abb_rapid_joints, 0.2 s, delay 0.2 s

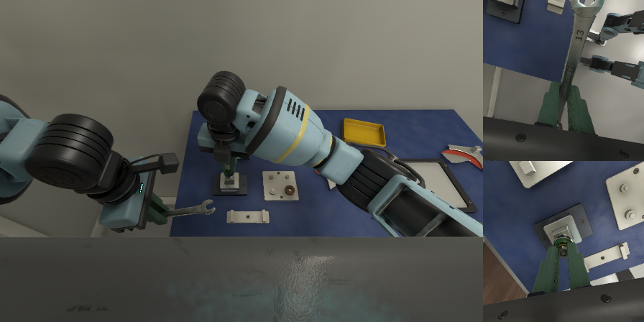R joints 71 2 -63 90 55 -112 84, 423 33 103, 0 0 -100, -19 -98 0, 13. L joints 104 55 -99 143 83 -73 2, 278 160 143, 1 -21 -98, -100 -7 0, 12. Torso joints 497. Base. Head 0 54. Camera 114 0 552, 59 0 -81, 0 -100 0
T_ROB_R: MoveAbsJ [70.6,2.2,-62.7,89.6,55.1,-111.7,83.9], vmax, fine, tool0;
T_ROB_R: g_MoveTo 12.6;
T_ROB_L: MoveAbsJ [103.6,55.0,-99.1,143.2,83.2,-72.8,2.5], vmax, fine, tool0;
T_ROB_L: g_MoveTo 12.3;
Set_torso [497.2];
Set_base [0.0,0.0,0.0];
Set_head [0.0,54.1];

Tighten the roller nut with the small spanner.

T_ROB_R: MoveAbsJ [65.9,-0.6,-56.8,89.5,48.0,-116.2,114.9], vmax, fine, tool0;
T_ROB_R: g_MoveTo 8.6;
T_ROB_L: g_MoveTo 0.0;
Set_head [0.0,54.0];
